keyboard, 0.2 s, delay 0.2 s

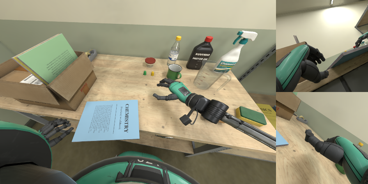R 132 382 304, -33 82 47, -41 -57 71, 19, tips 92 66 76, 21 100 126, 4 100 125, -12 100 122, -29 98 105. L -336 443 150, 67 21 71, -14 98 -16, 30, tips 15 -25 125, 21 -69 126, 4 -70 126, -12 -70 121, -27 -72 109. Camera 453, -1 77 64, 100 1 0

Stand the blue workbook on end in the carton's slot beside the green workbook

R> x1 L> d2 w1 z10
